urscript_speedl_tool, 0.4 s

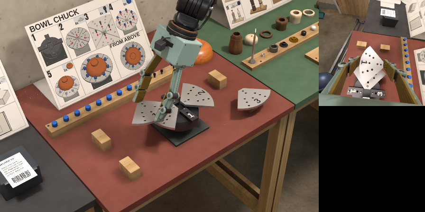R -55 1042 1209, -39 88 -27, -60 -2 80, 95. Camera 1192, -2 65 76, 100 3 0

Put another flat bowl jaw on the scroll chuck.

speedl(in_tool([-0.195, -0.116, -0.071, 0.00, 0.00, 0.00]), a=5)
rq_move(130)
